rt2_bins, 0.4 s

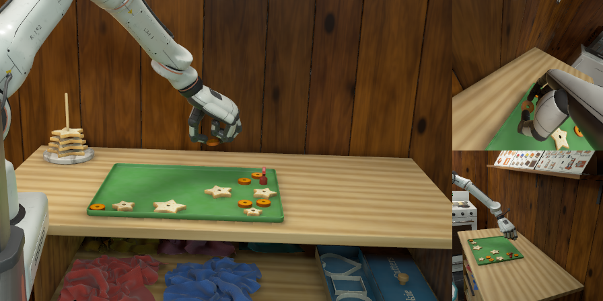R 650 -502 93, 27 3 -96, 3 -100 -3, 15, tips 24 40 155, 25 90 156, 9 63 93, -14 58 83, -31 58 75. Base. Camera -947 -254 573, 94 -17 -29, -17 -99 3

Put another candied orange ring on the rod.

0 154 184 161 131 128 186 255 129 130 128 129 126 128 128 128 126 128 130 126 127 129 126 128 128 128
